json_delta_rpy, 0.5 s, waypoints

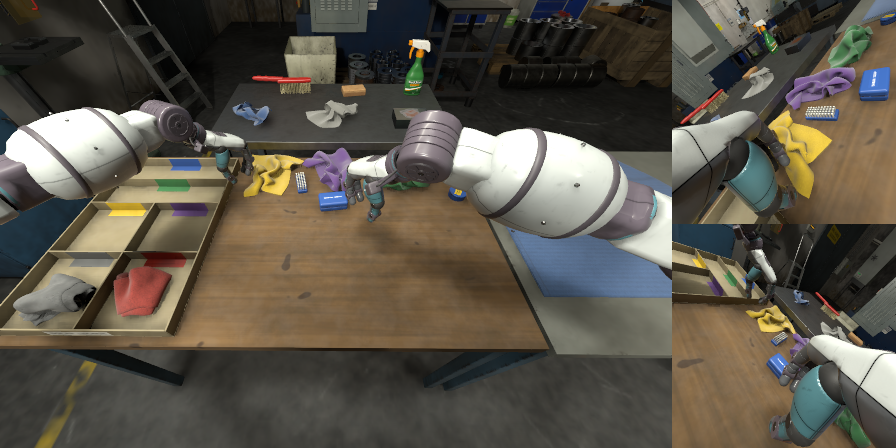R 630 -65 962, 0 0 -100, 87 50 0, 48, tips 21 24 153, 30 92 154, 6 92 155. L 841 307 888, -1 0 -100, -83 55 0, 32, tips 22 -33 153, 30 -84 154, 6 -86 154. Base. Head 0 50. Camera 205 0 1408, 64 0 -77, 0 -100 0

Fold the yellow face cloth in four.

{"right": {"position": {"x": -0.1, "y": 0.1, "z": 0.0}, "grip": 0.41, "thumb": {"thumb_x": 0.2, "thumb_y": 0.6, "thumb_z": 0.0}, "index": {"index_x": -0.1, "index_y": -0.8, "index_z": 0.0}, "middle": {"middle_x": 0.0, "middle_y": 0.1, "middle_z": 0.0}}, "left": {"position": {"x": 7.7, "y": -7.2, "z": -45.3}, "rotation": {"roll": 0.0, "pitch": -0.4, "yaw": 0.1}, "grip": 0.29, "thumb": {"thumb_x": -0.7, "thumb_y": 3.3, "thumb_z": 0.6}, "index": {"index_x": 0.0, "index_y": -1.1, "index_z": 0.3}, "middle": {"middle_x": 0.0, "middle_y": 0.6, "middle_z": 0.0}}, "head": {"pan": -0.1, "tilt": -0.1}}
